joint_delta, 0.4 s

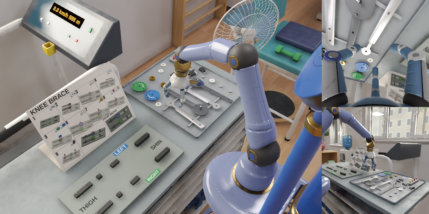R joints 20 28 7 98 -2 52 -98, 531 -121 109, 5 1 -100, 8 100 2, 78, tips 0 -47 147, 41 24 146, -41 24 146. Torso joints 537. Base. Camera -87 742 1138, 44 -53 -72, -76 -65 1

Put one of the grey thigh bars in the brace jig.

R557564492449481511411487t500508500i494496500m506496500 B500500500
